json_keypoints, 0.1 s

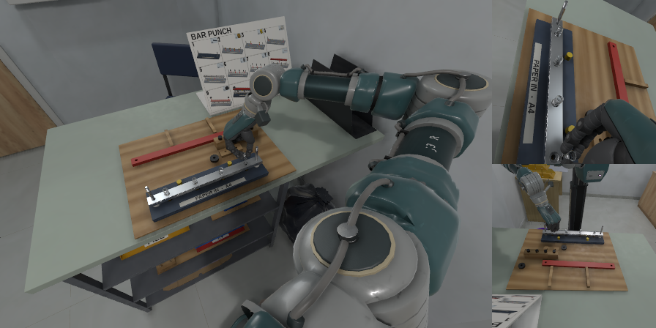R 401 -384 884, -21 -10 -97, 75 62 -23, 5, tips 15 35 124, 23 54 126, 7 56 125, -10 41 60, -21 40 54. Base. Camera 103 -63 1348, 43 -48 -76, -75 -67 0
{"arm": {"points": [425.8, -372.0, 1000.3, 391.5, -391.7, 886.4, 410.2, -376.4, 880.8], "thumb": [15.4, 35.1, 124.4], "index": [23.4, 54.0, 125.6], "middle": [6.5, 55.8, 125.4], "ring": [-10.0, 41.4, 60.2], "little": [-21.1, 40.3, 54.3]}, "base": [0.0, 0.0, 0.000]}

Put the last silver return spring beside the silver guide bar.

{"arm": {"points": [422.5, -368.0, 994.0, 386.7, -384.3, 880.2, 402.4, -373.0, 875.4], "thumb": [15.4, 41.0, 123.1], "index": [23.5, 51.5, 124.1], "middle": [6.2, 52.5, 123.9], "ring": [-10.0, 41.4, 59.2], "little": [-21.1, 40.3, 53.3]}, "base": [0.1, 0.0, 0.000]}
